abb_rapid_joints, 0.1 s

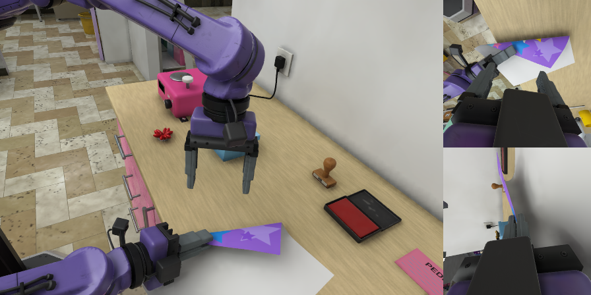R joints 56 20 98 67 -26 -4 -14, 656 62 41, 59 76 -27, 2 -34 -94, 6. L joints 115 -14 -2 40 41 -84 135, 670 88 180, 4 -15 -99, 97 24 0, 82. Torso joints 791. Camera 759 -252 517, -20 77 -60, 95 30 7
T_ROB_R: MoveAbsJ [55.9,20.2,98.1,67.4,-25.9,-3.9,-14.3], vmax, fine, tool0;
T_ROB_R: g_MoveTo 5.5;
T_ROB_L: MoveAbsJ [114.7,-13.8,-2.1,39.9,40.8,-84.4,135.1], vmax, fine, tool0;
T_ROB_L: g_MoveTo 82.1;
Set_torso [790.6];

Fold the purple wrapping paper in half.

T_ROB_R: MoveAbsJ [58.9,20.1,89.0,79.6,-27.9,18.2,-17.4], vmax, fine, tool0;
T_ROB_R: g_MoveTo 0.5;
T_ROB_L: MoveAbsJ [116.6,-11.5,-3.7,43.8,40.9,-80.7,136.6], vmax, fine, tool0;
T_ROB_L: g_MoveTo 79.0;
